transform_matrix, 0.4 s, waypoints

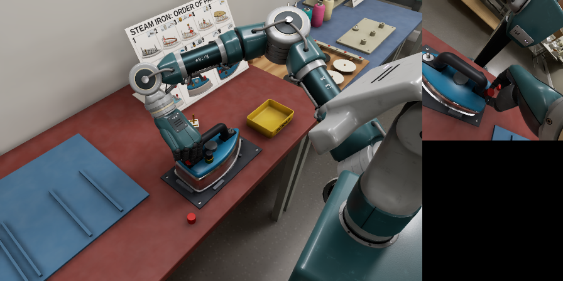R 444 -87 106, 0 0 -100, -99 17 0, 8, tips 15 31 124, 16 62 125, 7 45 63, -10 42 56, -22 41 51. Base. Camera 113 308 707, 38 -57 -72, -83 -56 0
matrix: -0.166 -0.986 -0.001 0.444 -0.986 0.166 0.001 -0.087 -0.001 0.001 -1.000 0.106; gripper: 0.008; thumb: 0.015 0.031 0.124; index: 0.016 0.062 0.125; middle: 0.007 0.045 0.063; ring: -0.010 0.042 0.056; little: -0.022 0.041 0.051
base: 0.000 0.000 0.000

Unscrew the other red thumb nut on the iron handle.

matrix: 0.117 -0.993 0.002 0.444 -0.993 -0.117 -0.003 -0.087 0.003 -0.001 -1.000 0.105; gripper: 0.000; thumb: 0.015 0.040 0.122; index: 0.017 0.052 0.122; ring: -0.010 0.043 0.056; little: -0.021 0.041 0.051
